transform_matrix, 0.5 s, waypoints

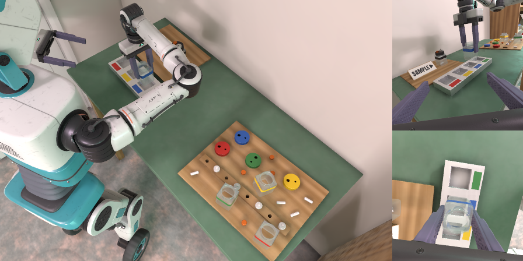R 474 -94 110, -1 -1 -100, -91 42 0, 55. L 444 203 118, 33 -92 -21, -94 -34 0, 128. Base. Camera -199 -640 996, 48 23 -84, 43 -90 0
right matrix: -0.419 -0.908 -0.008 0.474 -0.908 0.419 -0.006 -0.094 0.009 0.005 -1.000 0.110; gripper: 0.055
left matrix: 0.070 -0.942 0.328 0.444 -0.197 -0.335 -0.921 0.203 0.978 0.000 -0.209 0.118; gripper: 0.128
base: 0.000 0.000 0.000

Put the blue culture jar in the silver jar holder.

right matrix: -0.418 -0.908 -0.001 0.480 -0.908 0.418 -0.001 -0.090 0.001 0.001 -1.000 0.084; gripper: 0.049
left matrix: 0.070 -0.942 0.327 0.444 -0.197 -0.335 -0.922 0.202 0.978 0.000 -0.209 0.118
